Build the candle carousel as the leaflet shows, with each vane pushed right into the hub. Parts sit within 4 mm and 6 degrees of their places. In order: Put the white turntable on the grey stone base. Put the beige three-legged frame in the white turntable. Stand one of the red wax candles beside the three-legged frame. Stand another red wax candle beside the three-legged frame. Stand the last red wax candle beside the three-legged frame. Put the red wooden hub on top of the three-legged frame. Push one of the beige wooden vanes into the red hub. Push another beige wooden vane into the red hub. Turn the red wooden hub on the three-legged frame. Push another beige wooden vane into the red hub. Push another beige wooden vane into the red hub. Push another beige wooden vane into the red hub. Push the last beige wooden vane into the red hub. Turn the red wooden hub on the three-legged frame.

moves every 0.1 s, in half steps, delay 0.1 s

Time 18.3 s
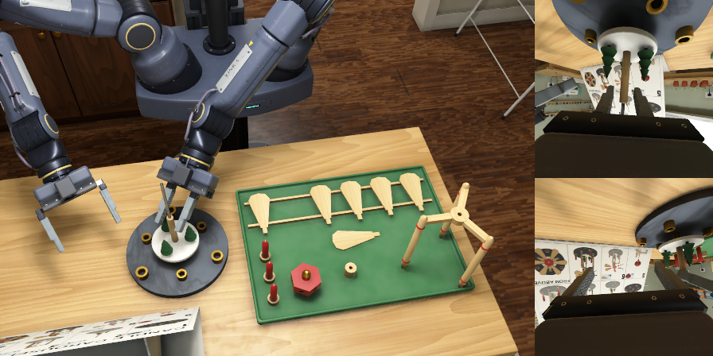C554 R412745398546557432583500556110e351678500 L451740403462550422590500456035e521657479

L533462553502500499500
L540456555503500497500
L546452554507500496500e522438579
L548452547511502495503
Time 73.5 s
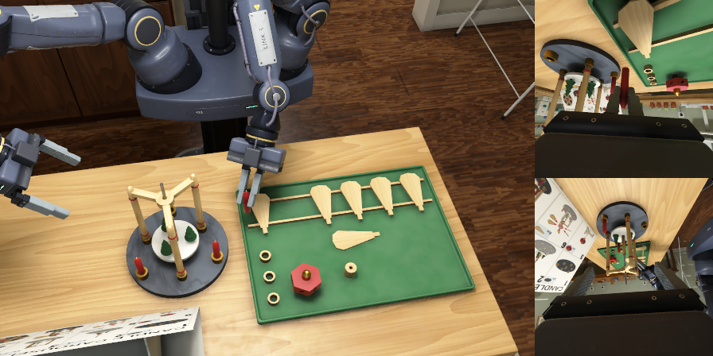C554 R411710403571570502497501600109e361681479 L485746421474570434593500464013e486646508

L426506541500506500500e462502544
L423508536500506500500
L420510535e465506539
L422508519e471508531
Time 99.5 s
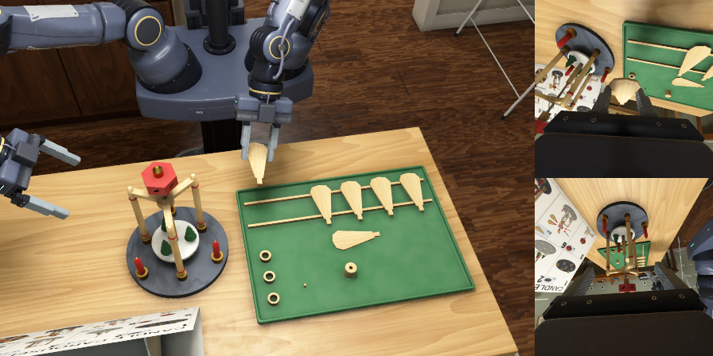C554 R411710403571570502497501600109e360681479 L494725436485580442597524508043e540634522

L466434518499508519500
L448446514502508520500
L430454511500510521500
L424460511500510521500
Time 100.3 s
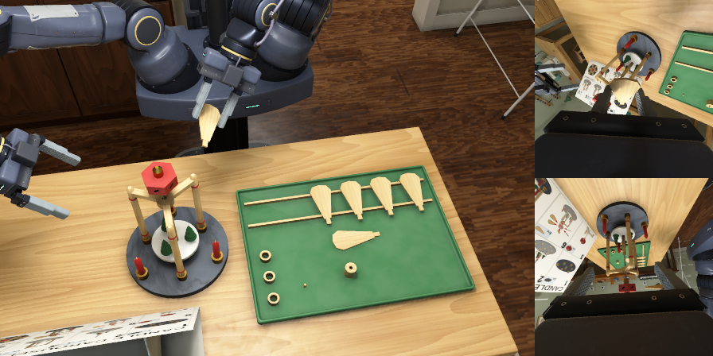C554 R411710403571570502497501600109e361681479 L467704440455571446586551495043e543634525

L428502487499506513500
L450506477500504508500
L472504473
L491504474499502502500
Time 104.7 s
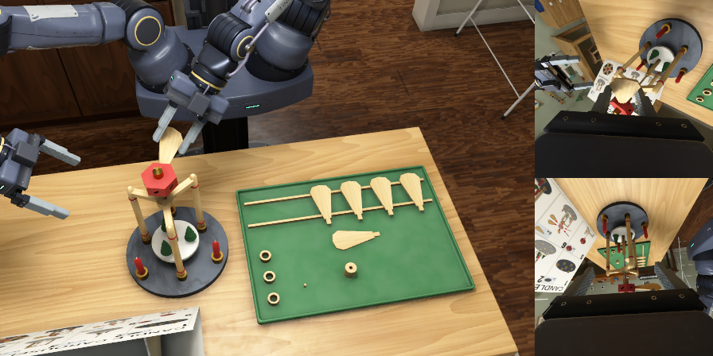C554 R411710403571570502497501600109e360681479 L453705424447567448582557491043e536639506

L501502498
hold
hold
L501500502
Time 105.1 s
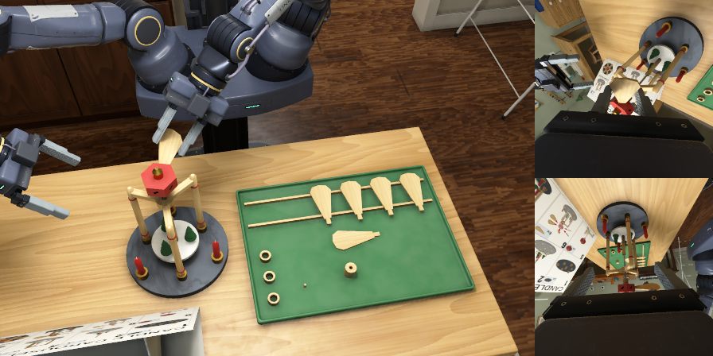C554 R411710403571570502497501600109e360681479 L453705423447567448582557491043e536639506

hold
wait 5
L502502501
L502500499
L502500499
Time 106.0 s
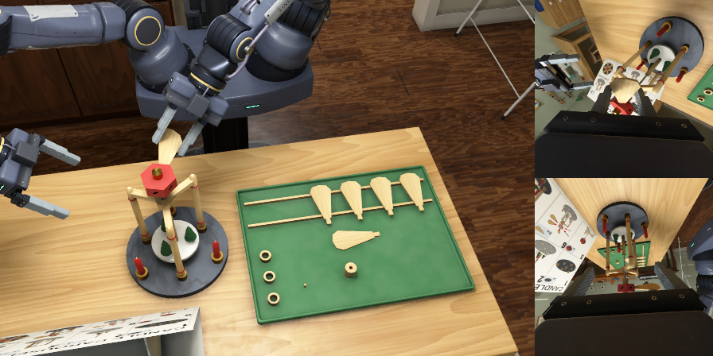C554 R411710403571570502497501600109e360681479 L453705423447567448582557491043e536639505

hold
L502502501
L502502499
hold
hold
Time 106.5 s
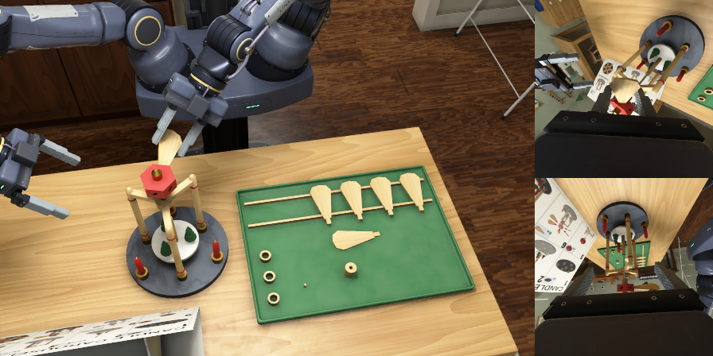C554 R411710403571570502497501600109e360681479 L453705422447567448582557491043e536639505

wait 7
L503500503
L504500505
L502502508
L501502510
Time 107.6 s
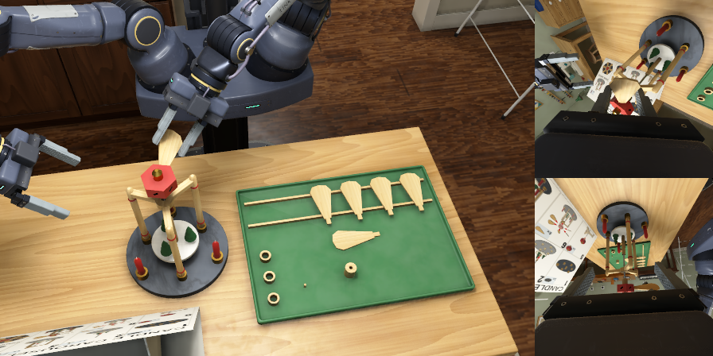C554 R411710403571570502497501600109e360681479 L453705423447567448582557491043e536639505

L501502512
L503500510
L502500508
L502500508
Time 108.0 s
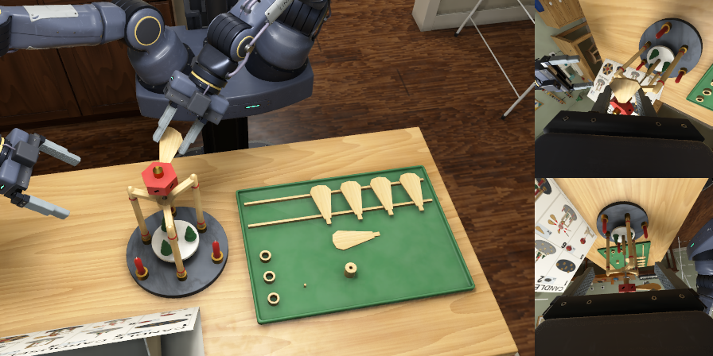C554 R411710403571570502497501600109e360681479 L453705424447567448582557491043e536638506

hold
hold
hold
hold
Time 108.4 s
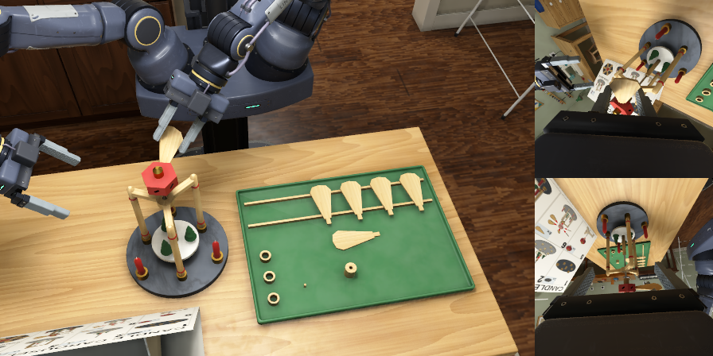C554 R411710403571570502497501600109e360681479 L453705424447567448582557491043e536638507

hold
hold
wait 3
R511496503500500500495
R521490502500500500483
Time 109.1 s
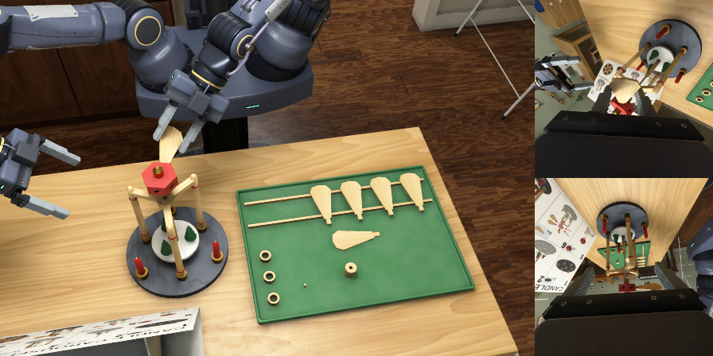C554 R412709403571570502497500600109e361681479 L453705424447567448582557491043e536638507

R534482503
R545476504500500500465
R558470507
R564468505500500500467
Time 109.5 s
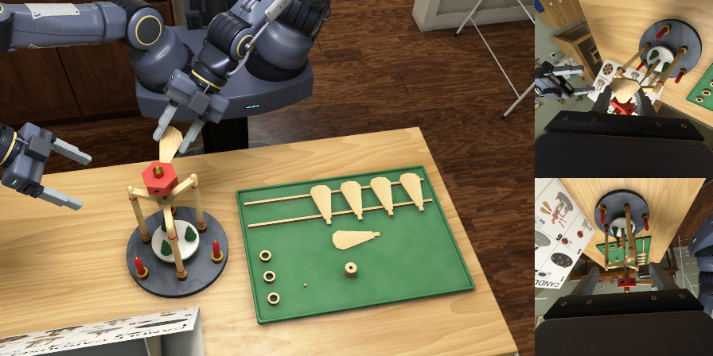C554 R421704404571570502497500600076e363678478 L453705424447567448582557491043e536638507

R566468505
R568468504500500500482 L501502504
R568470504
R565478503500502500492
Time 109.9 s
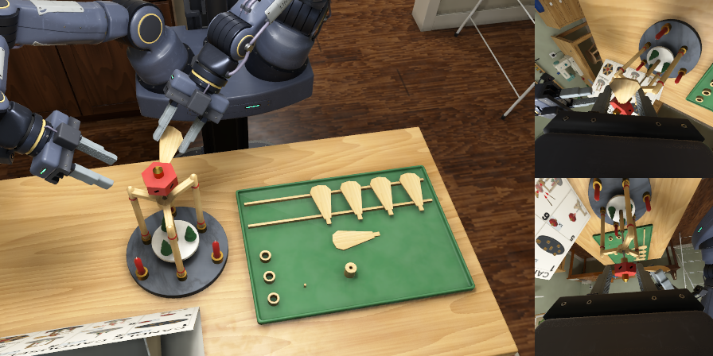C554 R435698404571570502497500600043e369674475 L453705425447567448582557491043e536638507

R568490504e524494481
R566504507500500500497
R557512505
R549514505
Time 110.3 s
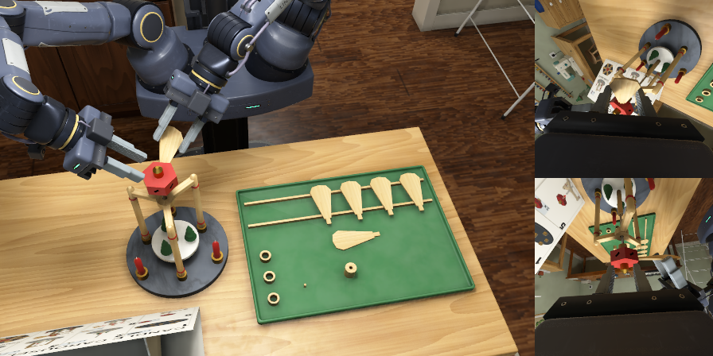C554 R448697404571570502497500600033e373673472 L453705425447567448582557491043e536638507

R533510505
R520506505
R511504503
R505502503500500500503
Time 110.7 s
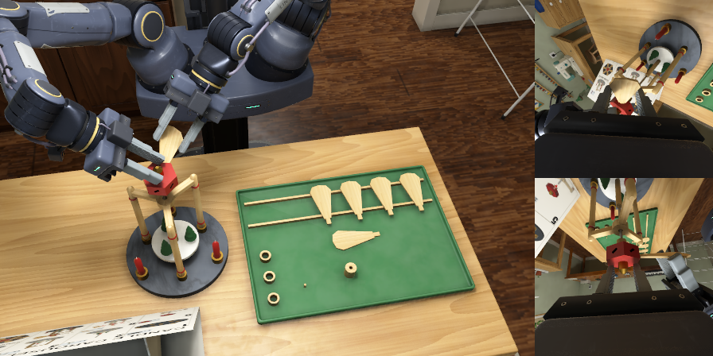C554 R453699404571570502497500600033e374673471 L453705425447567448582557491043e536638507

hold
hold
R501500502498500501496
hold
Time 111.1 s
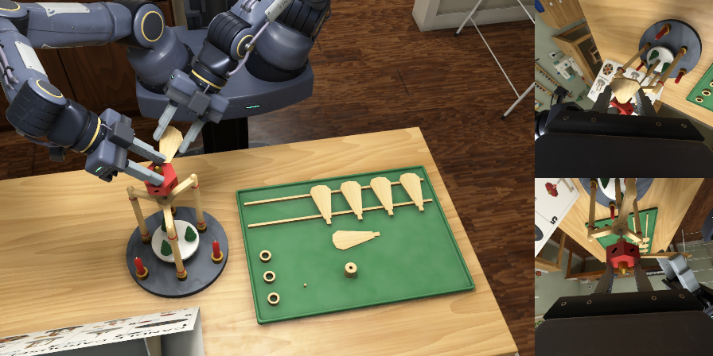C554 R453699404571571502497500600036e374673471 L453705425447567448582557491043e536638507

hold
R503502503500500500506
hold
hold
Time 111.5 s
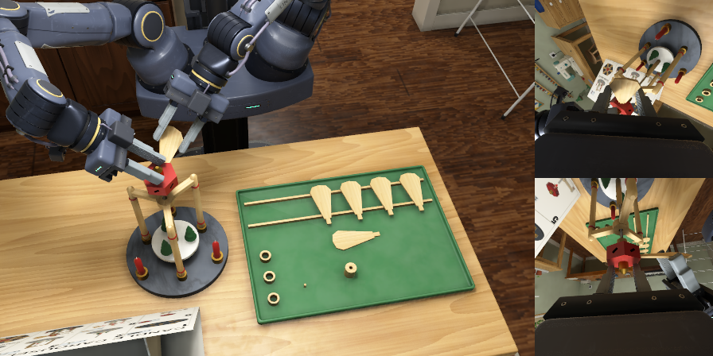C554 R453699404571571502497500600032e374673471 L453705425447567448582557491043e536638507

R501500504
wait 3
R501500502500500500468
hold
R503502503
R503502503
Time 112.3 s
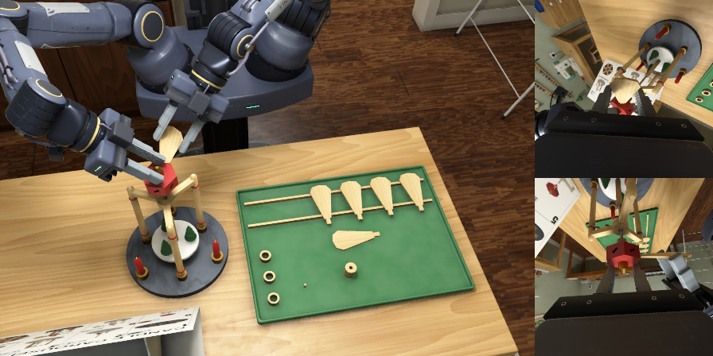C554 R453699404571570502497500600032e374673471 L453705425447567448582557491043e536638507

hold
hold
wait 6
L502500501
L502500499
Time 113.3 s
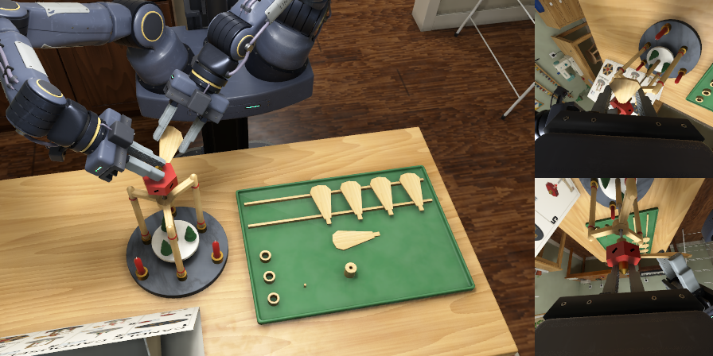C554 R453699404571570502497500600017e374673471 L453705425447567448582557491043e536638507

L501500498
L499502498
L499502498
L501500498
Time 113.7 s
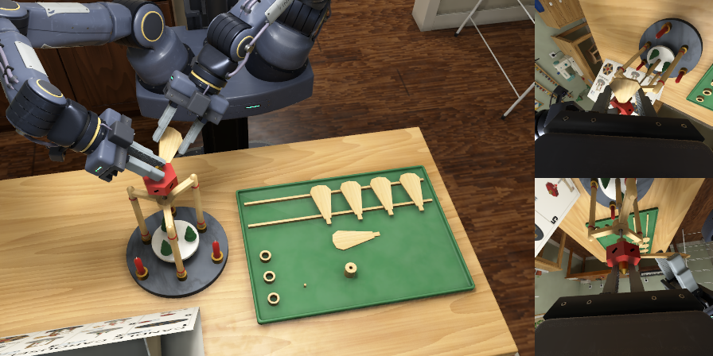C554 R453699404571571502497500600017e374673471 L453705424447567448582557491043e536639506

L501500498
L501500496
L501500496
L503500495
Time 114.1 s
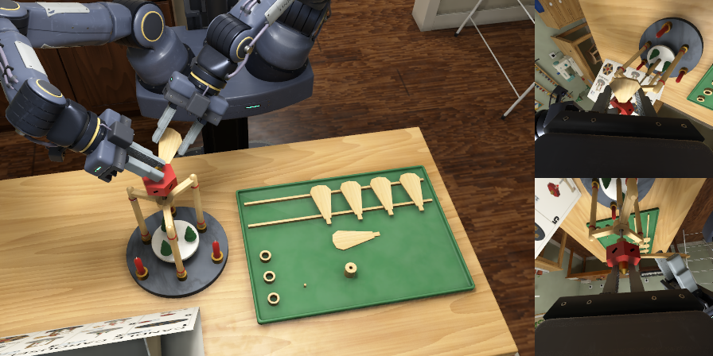C554 R453699404571571501498501600017e374673471 L453705423447567448582557491043e536639505

hold
L501502498
hold
hold
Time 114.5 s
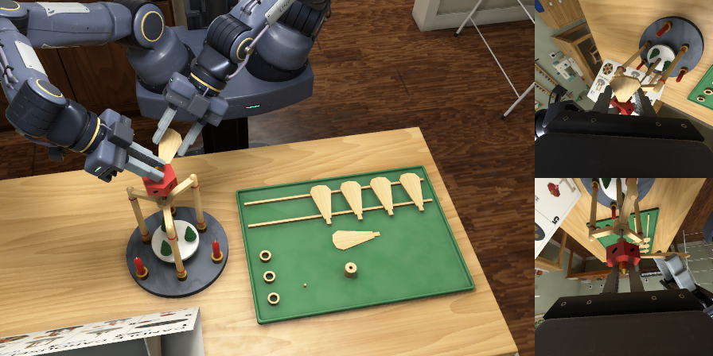C554 R453699404571571501498501600017e374673471 L453705423447567448582557491042e536639505

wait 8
L502500501
hold
L501502504
L501502504
L502502506
hold
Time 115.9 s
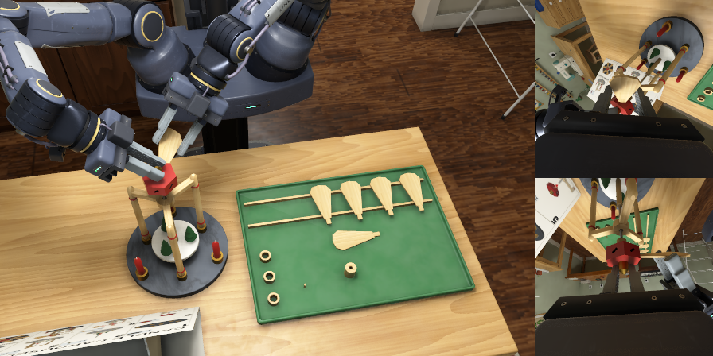C554 R453699404571571502497500600017e374673471 L453705423447567448582557491042e536639506

L502502506
L502500508
L502500508
hold
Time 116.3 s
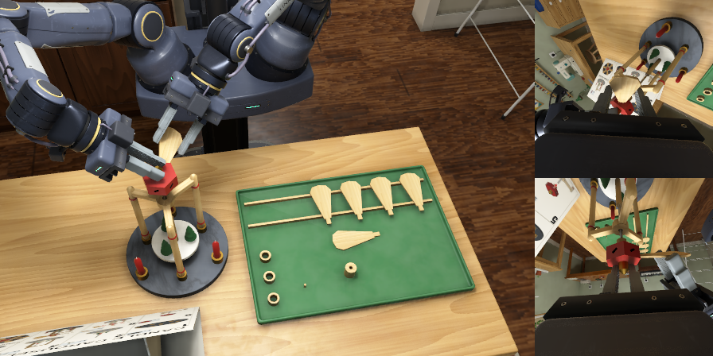C554 R453699404571570502497500600017e374673471 L453705424447567448582557491042e536639506

L501502504
L501502504
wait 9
L501500502
L502500499
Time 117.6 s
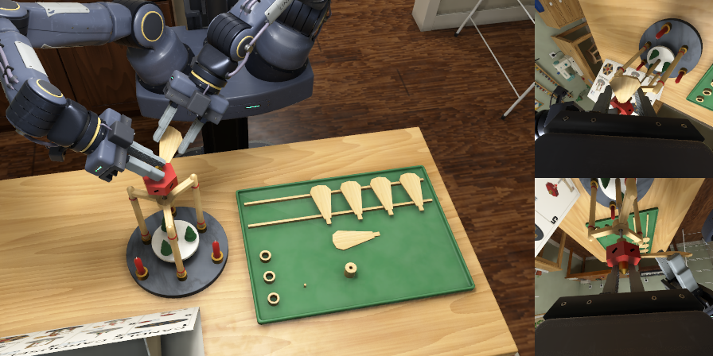C554 R453699404571570502497500600017e374673471 L453705424447567448582557491042e536639506

L501500498
L501500496
L501500496
L501502498
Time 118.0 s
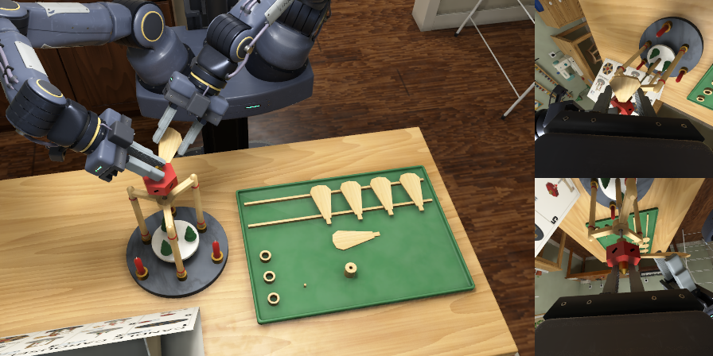C554 R453699404571571502497500600017e374673471 L453705423447567448582557491041e536639506

hold
L502502499
R501500504500500500500 L501500504
hold
hold
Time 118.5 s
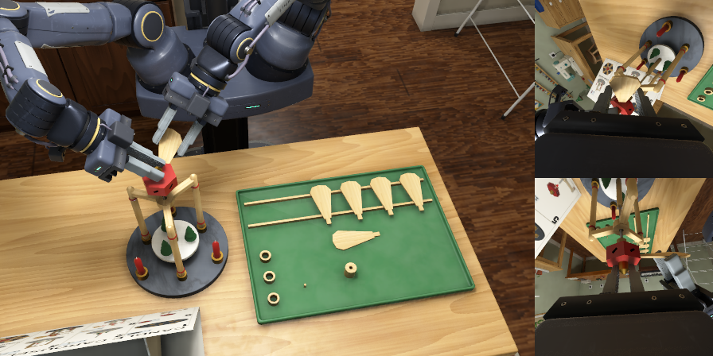C554 R453699404571571502497500600017e374673471 L453705423447567448582557491041e536639506

L502502501
hold
hold
L501502502500500500517
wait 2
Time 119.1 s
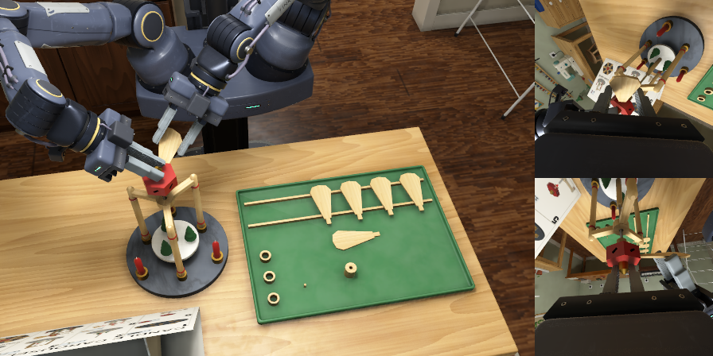C554 R453699404571571501497501600017e374673471 L453705423447567448582557491045e536639505

hold
hold
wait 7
L503502510
L502504516
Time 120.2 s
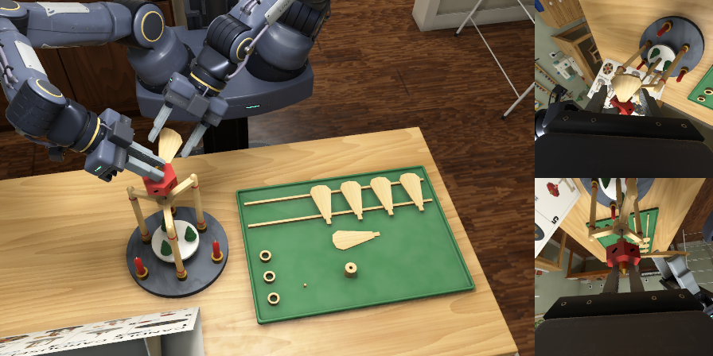C554 R453699404571570502497500600017e374673471 L453705423447567448582557491058e536639506

L502506522
L501506525
L500506523
L500504516
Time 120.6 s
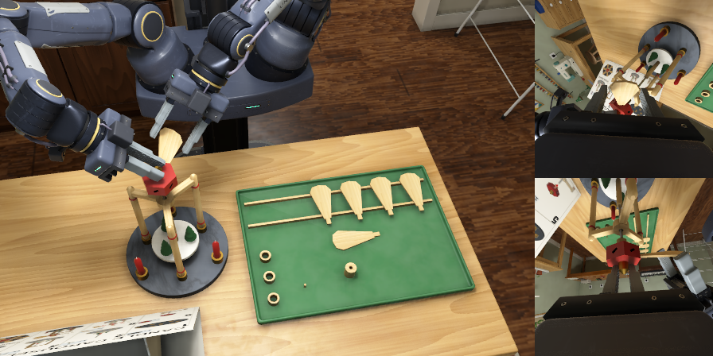C554 R453699404571570502497500600017e374673471 L453706427447567448582557491058e536638509

hold
hold
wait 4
L499500502
hold
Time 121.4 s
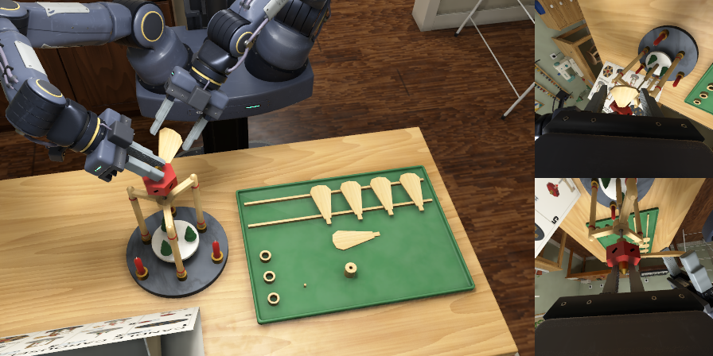C554 R453699404571570502497500600017e374673471 L453706428447567448582557491058e536637509

hold
hold
L503502503500500500460
L503502503500500500460
L501500504500500500460
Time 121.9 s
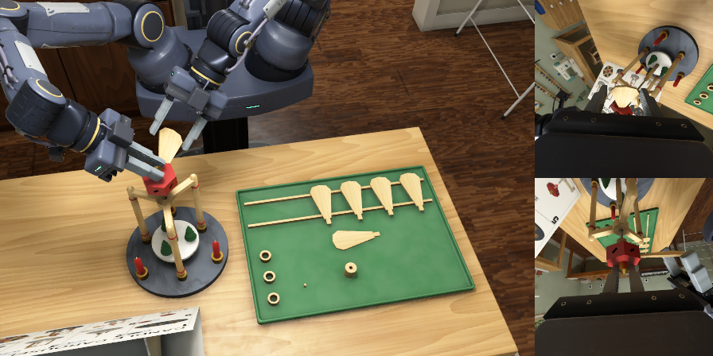C554 R453699404571570501497500600017e374673471 L453706428447567448582557491051e536637509

L501500502500500500460
L501500502500500500490
L501500502498500501490
L501502504498500501490
hold
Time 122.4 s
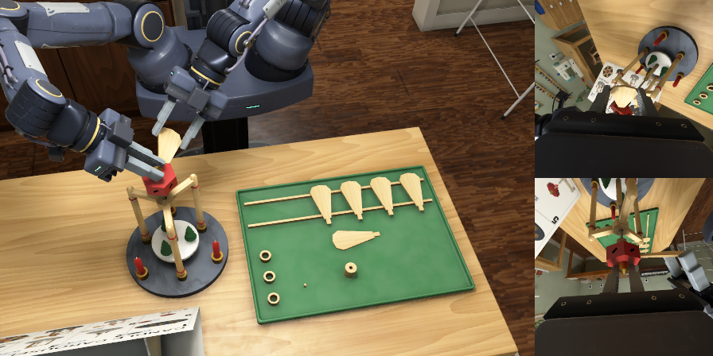C554 R453699404571571501497501600017e374673471 L453706428447567448582557491048e536637509

hold
R502502501 L501500502
hold
hold
hold
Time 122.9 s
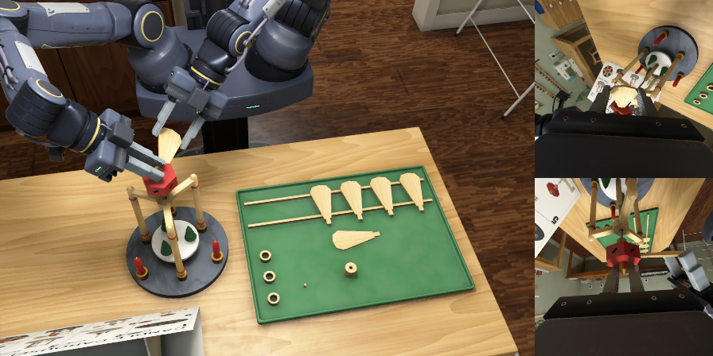C554 R453699404571571502497500600017e374673471 L453706428447567448582557491048e536637509

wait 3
L501500502
L500500500
L501500498
L501500498
L501498496
hold
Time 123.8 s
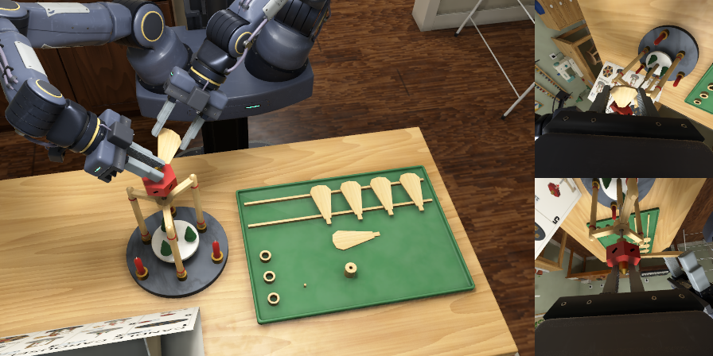C554 R453699404571571501498501600017e374673471 L453706428447567448582557491048e536638508

L501500496
L500500494
hold
hold
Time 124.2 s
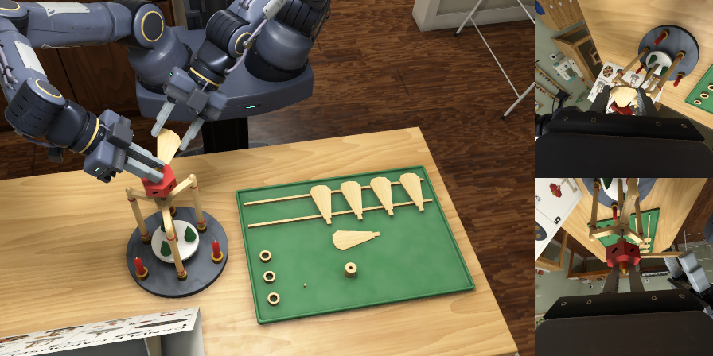C554 R453699403571571501498501600017e374673471 L452706427447568448582557491048e536638508

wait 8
L503500497
L504498499
L502498501
L503500503
L501502504
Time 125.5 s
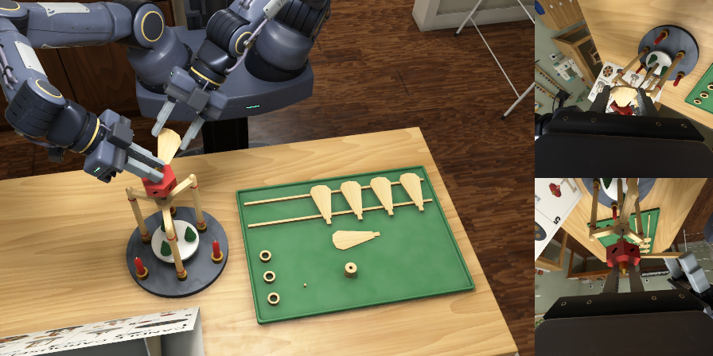C554 R453699404571571501498501600017e374673471 L453706428447567448582557491048e536638509

L501502504
L502502506
hold
hold
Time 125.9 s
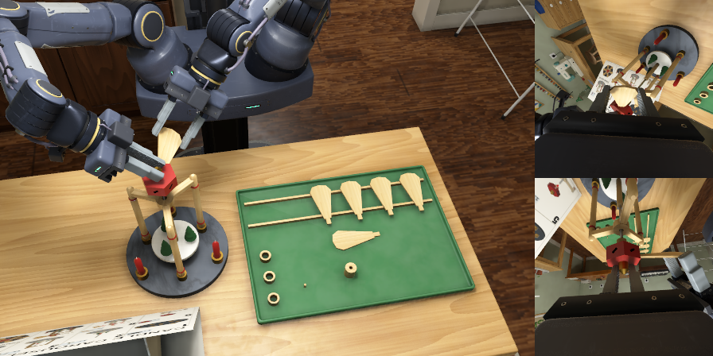C554 R453699404571571502497500600017e374673471 L453706428447567448582557491048e536637509

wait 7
L502502506
hold
L504502505
L504502505
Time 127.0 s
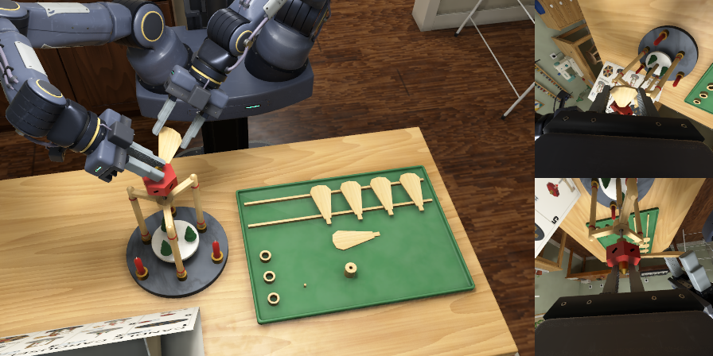C554 R453699404571570502497500600017e374673471 L453706429447567448582557491048e536637510

hold
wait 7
L502502501
L502502499
L501502498
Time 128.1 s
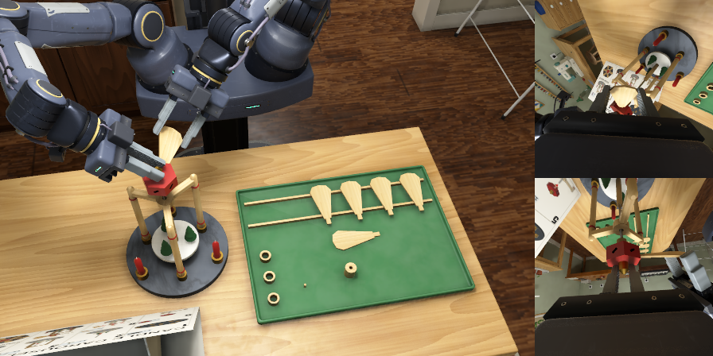C554 R453699404571570501498501600017e374673471 L453706429447567448582557490048e536637510

L501502498
L501500498
L499500498
hold
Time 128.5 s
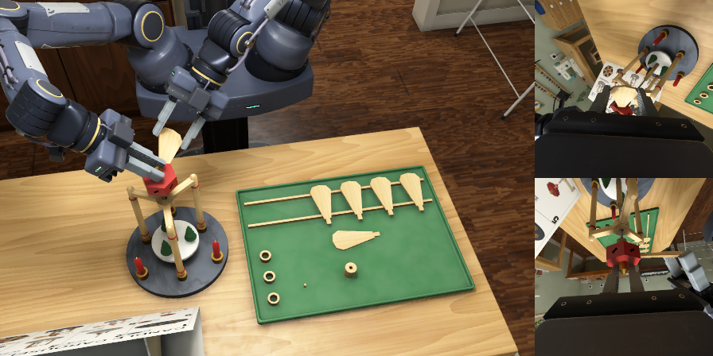C554 R453699404571570501498501600017e374673471 L453706428447567448582557490048e536638509

L500502500
R501500504500500500500 L501502504
hold
hold
